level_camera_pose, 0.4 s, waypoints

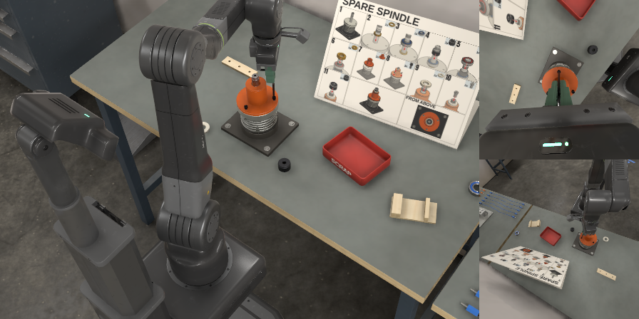R -19 1145 1172, 1 100 0, -15 0 -99, 4. Base. Camera 1349, -7 78 62, 100 9 0
R495786543501600500485500401004 B500500500

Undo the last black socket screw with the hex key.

R495788543501600500501500400000
